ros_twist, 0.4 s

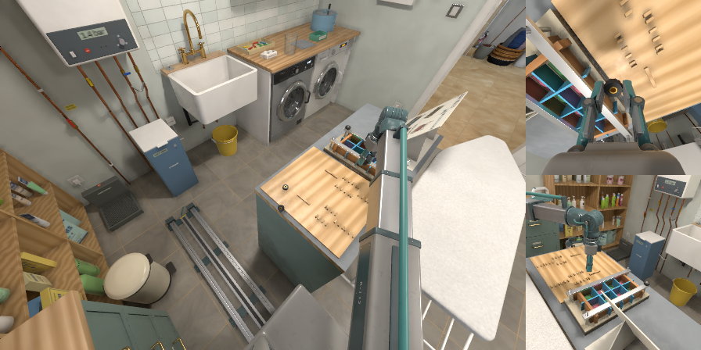R 737 335 974, -1 0 -100, -86 51 1, 29. Base. Camera 6 225 1613, 42 45 -79, 73 -68 0

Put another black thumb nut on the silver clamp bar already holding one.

twist: {linear: {x: 0.208, y: -0.142, z: 0.020}, angular: {x: 0.00, y: -0.01, z: 0.60}}
gripper: {position: 0.000}
cmd_vel: {linear: {x: 0.000, y: 0.000}, angular: {z: 0.000}}
